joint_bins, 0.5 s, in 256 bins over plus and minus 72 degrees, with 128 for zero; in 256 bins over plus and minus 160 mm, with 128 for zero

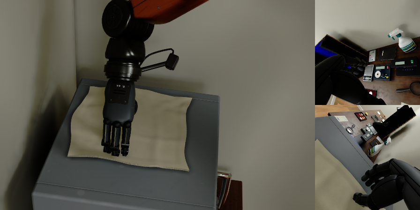R joints 65 53 -1 61 29 66 -128, 326 -598 333, -1 1 -100, 70 72 0, 24, tips 13 21 104, 18 58 105, 3 58 105, -10 58 102. L joints -39 38 -15 112 -80 23 96, 497 -14 496, 0 0 -100, -100 0 0, 81, tips 13 10 103, 18 -89 104, 3 -89 105, -11 -90 102. Torso joints 435. Camera 723 -61 935, -52 -60 -61, -79 61 7

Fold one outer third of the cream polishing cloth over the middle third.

127 132 129 127 128 125 128 78 128 128 128 128 128 128 128 128 128 128 128 128 128 128 128 128 128 128 128 255 128 128 128 128 128 128 128 128 128 128 128 128 128
